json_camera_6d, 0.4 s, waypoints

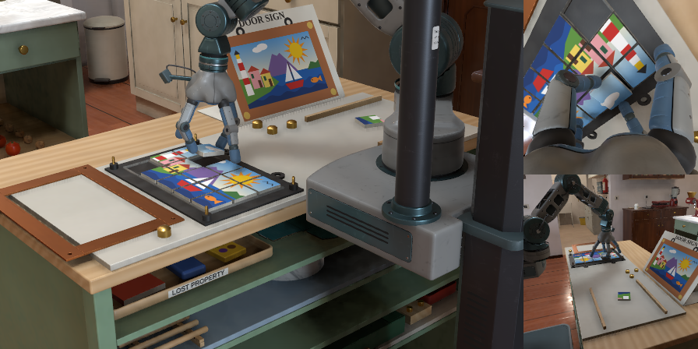R -115 -64 1814, -10 95 29, 77 -12 63, 50, tips 0 -34 157, 98 0 156, 0 35 157, -98 0 156. Base. Camera 1493, -2 -92 -38
{"arm": {"position": [-0.115, -0.064, 1.814], "rotation": [-0.636, -0.286, 0.717, 0.766, -0.119, 0.632], "gripper": 0.050, "thumb": [0.000, -0.034, 0.157], "index": [0.098, 0.000, 0.156], "middle": [0.000, 0.035, 0.157], "ring": [-0.098, 0.000, 0.156]}, "base": [0.000, 0.000, 0.000]}

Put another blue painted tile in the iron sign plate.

{"arm": {"position": [-0.115, -0.060, 1.816], "rotation": [-0.634, -0.288, 0.718, 0.767, -0.115, 0.631], "gripper": 0.035, "thumb": [0.000, -0.029, 0.156], "index": [0.098, 0.000, 0.156], "middle": [0.000, 0.026, 0.155], "ring": [-0.098, 0.000, 0.156]}, "base": [0.000, 0.000, 0.000]}
